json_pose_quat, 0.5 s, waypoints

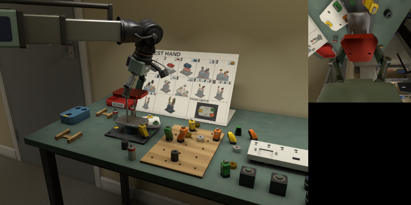R 572 -350 168, -2 34 -94, -100 -4 0, 78. Base. Camera -176 -850 456, 82 45 -35, 47 -88 -2
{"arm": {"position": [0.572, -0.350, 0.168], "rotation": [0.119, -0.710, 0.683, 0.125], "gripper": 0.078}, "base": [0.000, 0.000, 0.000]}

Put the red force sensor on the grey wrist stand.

{"arm": {"position": [0.571, -0.350, 0.106], "rotation": [0.120, -0.710, 0.682, 0.125], "gripper": 0.068}}
